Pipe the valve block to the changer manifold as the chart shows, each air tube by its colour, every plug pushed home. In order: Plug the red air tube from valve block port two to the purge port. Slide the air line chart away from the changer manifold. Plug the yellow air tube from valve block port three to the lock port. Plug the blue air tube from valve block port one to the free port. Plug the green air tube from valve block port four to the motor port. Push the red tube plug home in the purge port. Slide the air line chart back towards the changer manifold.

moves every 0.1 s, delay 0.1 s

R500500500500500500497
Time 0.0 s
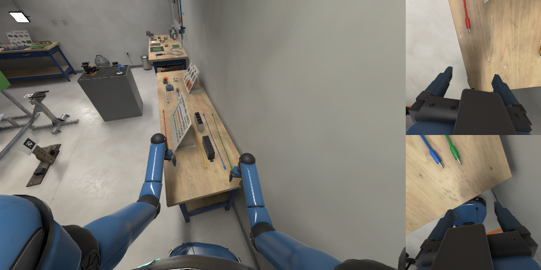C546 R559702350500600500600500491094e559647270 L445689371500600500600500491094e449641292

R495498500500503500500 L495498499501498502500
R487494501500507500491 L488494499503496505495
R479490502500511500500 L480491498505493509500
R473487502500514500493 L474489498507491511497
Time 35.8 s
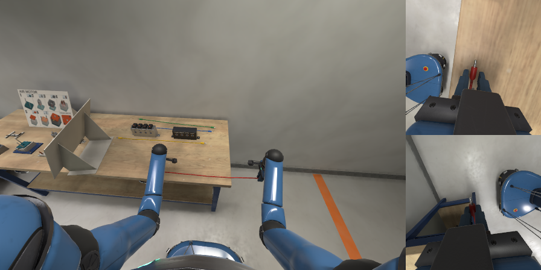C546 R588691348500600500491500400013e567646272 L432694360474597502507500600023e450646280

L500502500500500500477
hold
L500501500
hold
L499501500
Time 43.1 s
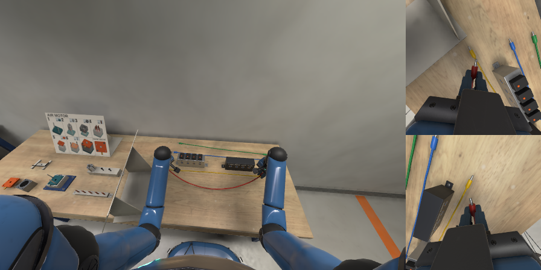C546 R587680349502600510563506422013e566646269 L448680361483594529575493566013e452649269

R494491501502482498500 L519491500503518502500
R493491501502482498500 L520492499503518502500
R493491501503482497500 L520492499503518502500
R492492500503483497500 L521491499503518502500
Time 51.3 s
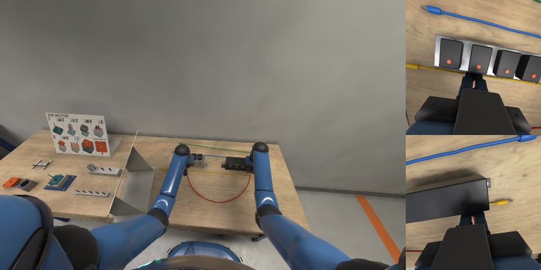C546 R577695363500600501600500492013e565640284 L477694371501597523600501492013e458646281

L500499501
L500499499
L500499497
R500500499
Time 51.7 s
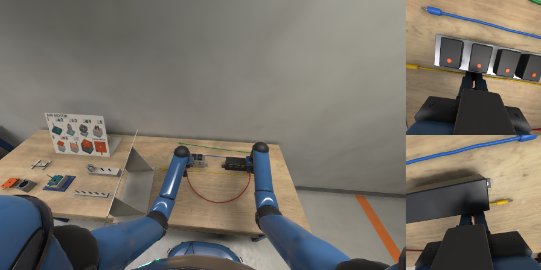C546 R577695362500600500600500492013e565641282 L477694370502597525600500492013e458647278

hold
hold
R500500499500500500514 L500498497500500500514
hold
hold
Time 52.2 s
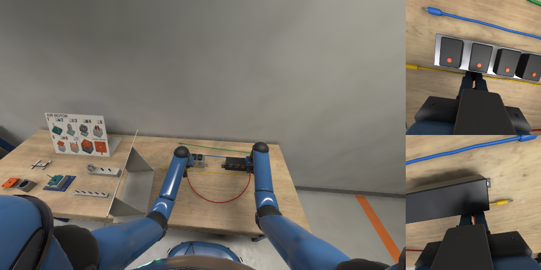C546 R577695362500600500600500492013e565641282 L477694370502597526600500492013e458647277

hold
L500500499
hold
R500495500 L500495500
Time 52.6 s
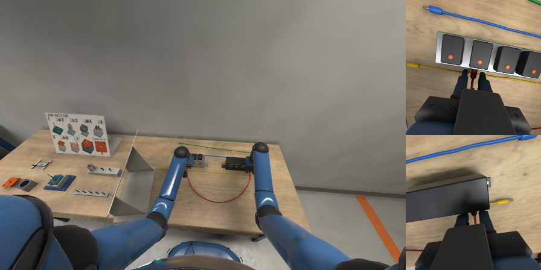C546 R577695362500600500600500492027e565641283 L477694370502597526600500492027e458647278

R500485500 L500485500
R500473497503500500500 L500473497
R499461491508500499500 L499462491
R499462488509500499500 L499461489
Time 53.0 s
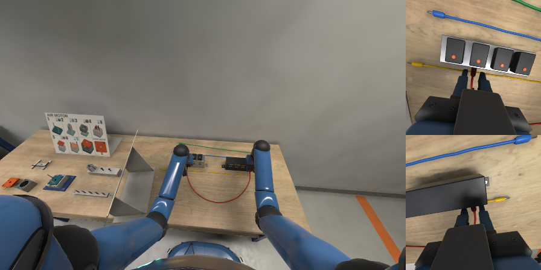C546 R577686361500600504600500492027e564642279 L477685368502597526600500492027e458647277

R499471490507500500500 L499471491
R499483495504500500500 L499483495
R500493499502500500500 L500492499
R500498500 L500497501
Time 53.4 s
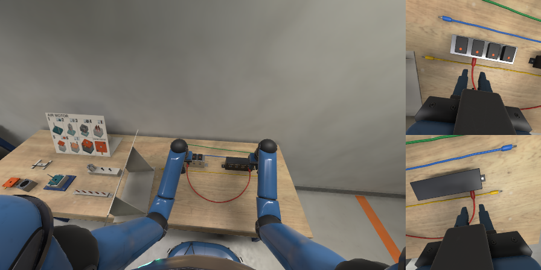C546 R577675358501599514600500492027e564644276 L477674366502597526600500492027e458647279

hold
hold
hold
R502500499500504500500 L492501500500495499500
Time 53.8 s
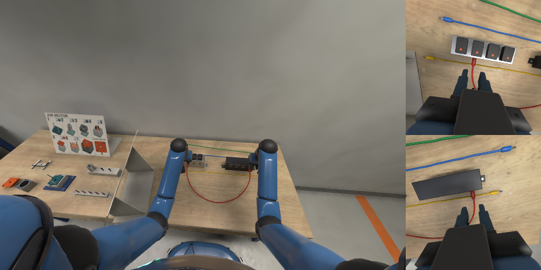C546 R577675358501599514600500492027e564644275 L477674366502597526600500492027e458646278

R504501498500509500500 L484503501500490499500
R505502497499513501500 L476504502500486499500
R506503497499515501500 L471505503500484499500
R506503497499516501500 L469506503500483499500
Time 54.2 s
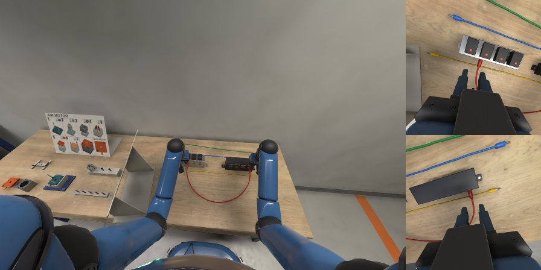C546 R578676357502599513597501477027e564644275 L469675366499597526600499508027e456647278

R506503497499516501500 L469505503501482499500
R507503497499516501500 L469505503501482499500
R507503496499516501500 L469505503500482499500
R507503496499516502500 L469505503500482499500
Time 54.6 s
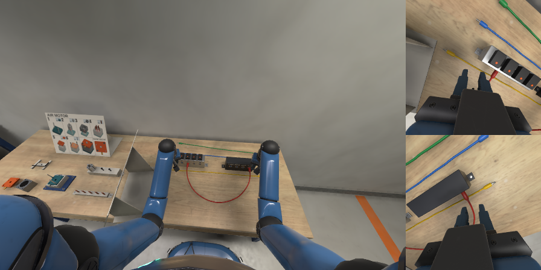C546 R581677355503599511589502454027e565644275 L455678368494597525594497535027e453647278

R507503497499516502500 L471505503500483499500
R507502498499516501500 L475505502500484499500
R508501498500517501500 L478505501500484499500
R509501499500518502500 L482504501501485499500
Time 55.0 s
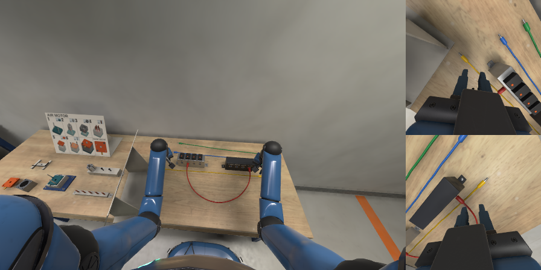C546 R585678354503600508575503434027e566644275 L443680369490597523582495558027e450647279

R509501500500518502500 L486504501501487500500
R509500501500517501500 L490503501500488500500
R509500501500517501500 L494503501500488499500
R509500502501518502500 L496503500500489499500
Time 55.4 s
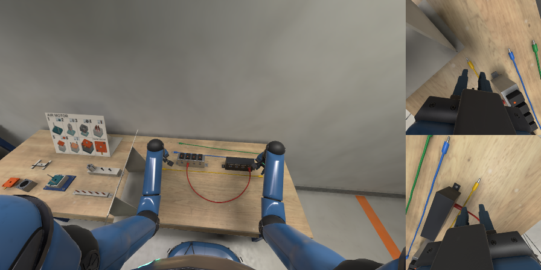C546 R589679354503600507554505416027e568644276 L437682369486597521568494573027e449646280

R510500502501518502500 L496503500500489500500
R510500502500517502500 L497503500500489500500
R510501502500517502500 L498503500500489499500
R510504503500517502500 L498504500500487499500
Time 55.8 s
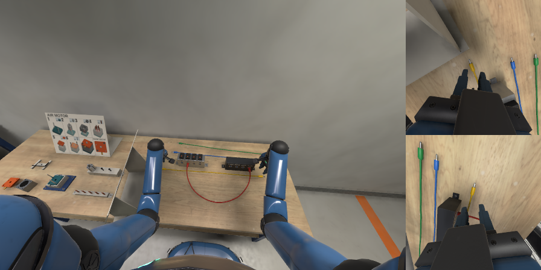C546 R593679355502600507529506405027e570643278 L436683369484597518555493583027e449646281

R510507503499517501500 L497504500500485499500
R508509503498515501500 L497505500501483499500
R506511503498513501500 L497505499501483499500
R505514502498510501500 L498505500500483499500
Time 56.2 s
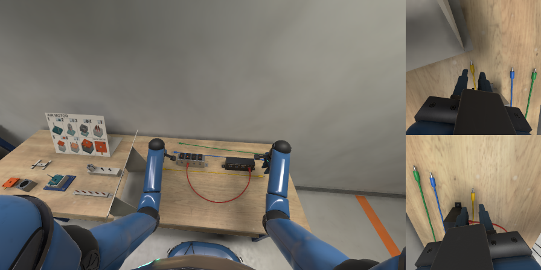C546 R597682357501600505505505400027e572641280 L435686369481597515533492594027e449645282

R504515502497508501500 L498505500500483499500
R503512502497506501500 L498504500500486499500
R502508502498504501500 L498503499500491499500
R501504500 L498501499500495499500
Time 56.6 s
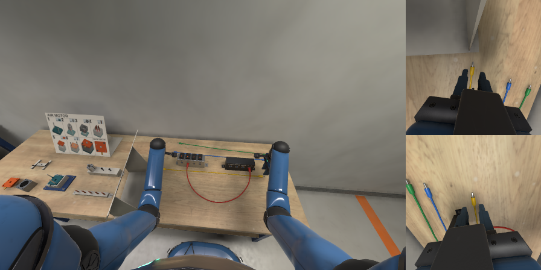C546 R598688358500600500494500400027e573640283 L434688369480597510511492599027e449644284

R500501499
R500500499
hold
hold
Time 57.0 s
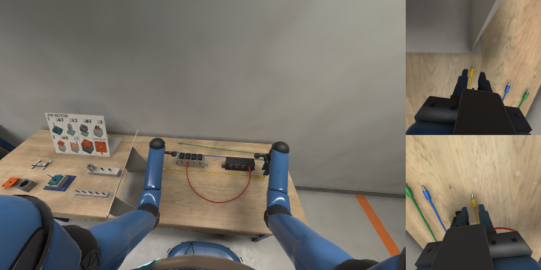C546 R599689358500600500493500400027e573640283 L433688369480598510508492599027e449644285

R498508500 L503508501
R495517500500501500500 L506517501500499500500
R492524500 L508524501
R492526500500500500497 L509527500500500500497
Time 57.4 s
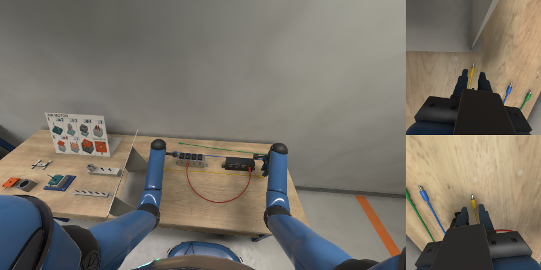C546 R597694358500600500492500400027e572640282 L435693369480598510507492599027e450645284

R494524500 L506523500
R497518500501500500495 L503518501501500500495
R499513500 L501513501
R500509499 L500509500
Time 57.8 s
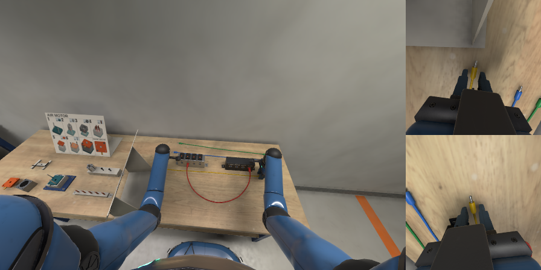C546 R595704358500600500492500400022e571641281 L437703370480598510507491599023e450645284

L500504500500500500500
hold
hold
R500500501500500500495 L500500500500500500496
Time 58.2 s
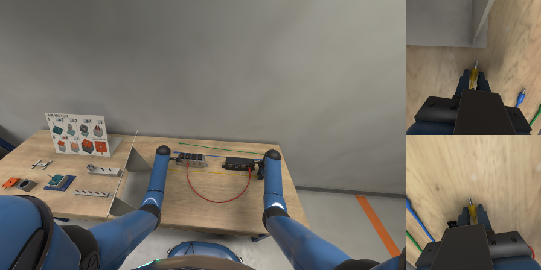C546 R595705358500600500492500400022e571641281 L437704370480597510507491599022e450645284

hold
hold
hold
R500500500500500500483 L500500500500500500482
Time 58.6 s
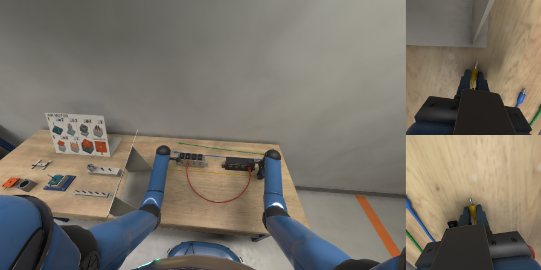C546 R595705358500600500492500400017e571641282 L437704370480597510507491599018e450645284

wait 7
R500501501
hold
hold
hold
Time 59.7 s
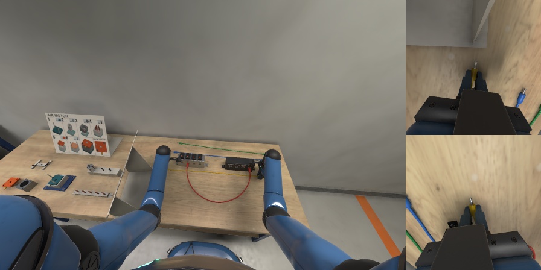C546 R595705358500600500492500400013e572640282 L437704370480597510507491599013e451645284

R499493493 L500493492
R498487483 L499486482
R497489467 L498488467
R496494453 L496494454
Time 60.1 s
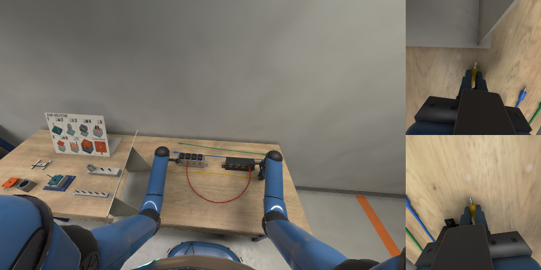C546 R594702350500600501492500400013e569644273 L437700362480597510507491599013e450647275

R495497447 L495498448
R495499448499499500500 L495499448500501500500
R495498454499495500500 L497498455499505500500
R495495464499490500500 L500496464499510501500
